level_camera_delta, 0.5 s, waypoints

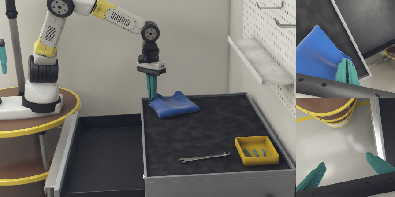R -572 496 1606, 0 100 0, 100 0 3, 110. L -12 707 1878, 0 100 0, -77 0 63, 2. Camera 1726, -1 36 93, 100 4 0

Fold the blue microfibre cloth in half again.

R500500500500500500500 L500521513500500500523
